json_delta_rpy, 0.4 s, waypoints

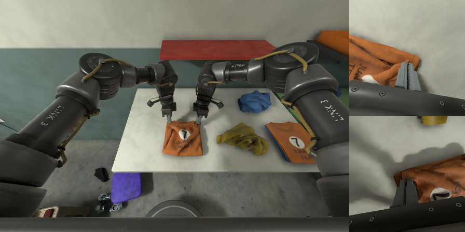R 565 -133 848, -16 8 -98, -99 4 17, 3. L 572 27 846, -16 -8 -98, 99 -4 -16, 3. Base. Head 0 49. Camera 128 0 1392, 66 0 -75, 0 -100 0

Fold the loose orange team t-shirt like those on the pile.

{"right": {"position": {"x": 7.0, "y": -0.7, "z": -21.2}, "rotation": {"roll": 0.0, "pitch": -7.4, "yaw": 0.0}, "grip": 0.00}, "left": {"position": {"x": 7.5, "y": -1.6, "z": -23.1}, "rotation": {"roll": 0.0, "pitch": -7.9, "yaw": 0.4}, "grip": 0.00}, "base": {"forward": -0.1, "left": 0.0, "turn_left": 0.0}}
